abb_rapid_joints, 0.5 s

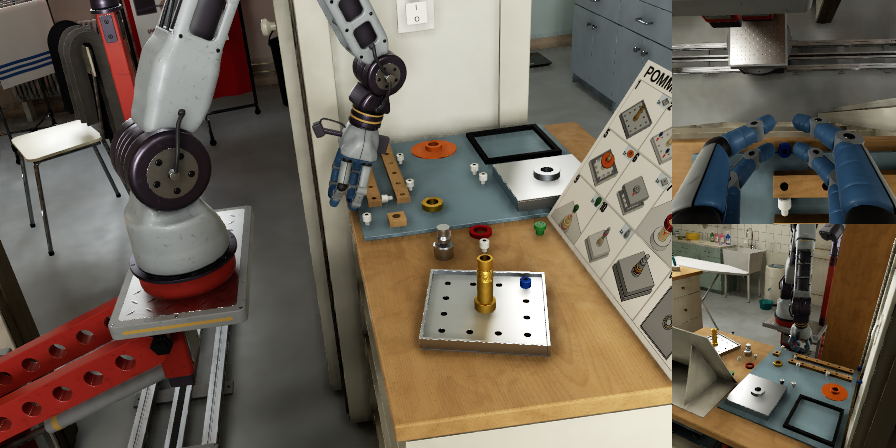R joints -26 25 131 12 44 -74, 562 177 30, -35 -1 -94, -1 100 -1, 18, tips 18 -17 146, 18 18 147, -18 18 146, -18 -19 146. Torso joints 403. Base. Camera 519 -952 600, 2 87 -48, 99 -8 -11
MoveAbsJ [-26.1,24.7,130.7,12.2,43.9,-74.5], vmax, fine, tool0;
g_MoveTo 18.3;
Set_thumb [18.4,-16.6,146.4];
Set_index [18.4,17.7,146.5];
Set_middle [-18.4,17.7,146.4];
Set_ring [-18.4,-18.7,146.2];
Set_torso [402.9];
Set_base [0.0,0.0,0.0];

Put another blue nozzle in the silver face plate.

MoveAbsJ [-26.1,24.6,130.7,12.2,43.8,-74.5], vmax, fine, tool0;
g_MoveTo 0.4;
Set_thumb [18.4,-6.9,146.4];
Set_index [18.4,8.4,146.6];
Set_middle [-18.4,14.2,146.8];
Set_ring [-18.4,-16.0,146.5];
Set_base [0.1,0.1,0.0];
